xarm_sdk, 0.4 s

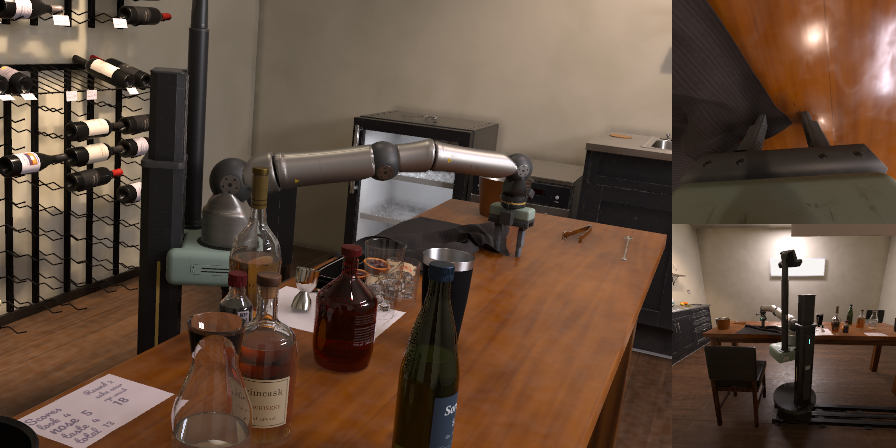R 778 14 774, 2 2 -100, 77 -63 0, 50. Base. Camera 69 -2072 1331, 11 97 -24, 99 -10 8
arm.set_servo_cartesian([778.1, 13.9, 773.7, 180.0, -1.4, 50.7])
arm.set_gripper_position(385)
base.move(0.0, 0.0, 0.0)

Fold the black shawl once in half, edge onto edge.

arm.set_servo_cartesian([774.7, 12.5, 770.1, 179.9, -0.1, 50.7])
arm.set_gripper_position(386)
base.move(0.0, 0.1, 0.0)
